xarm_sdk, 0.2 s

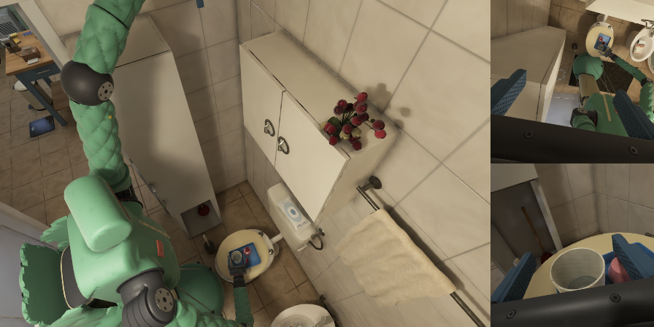R 449 0 130, 35 92 -18, 94 -35 0, 96. L 616 425 1606, 0 0 -100, 0 -100 0, 110. Camera 352 -458 1990, 23 50 -83, 88 -47 -4
right.set_servo_cartesian([449.1, -0.5, 130.3, 179.7, -79.5, 69.7])
right.set_gripper_position(744)
left.set_servo_cartesian([616.0, 425.4, 1605.9, -180.0, 0.1, -0.1])
left.set_gripper_position(850)

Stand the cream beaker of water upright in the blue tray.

right.set_servo_cartesian([444.4, -13.0, 177.2, 180.3, -80.1, 69.0])
right.set_gripper_position(806)
left.set_servo_cartesian([615.7, 424.2, 1606.3, -180.0, 0.0, -0.1])
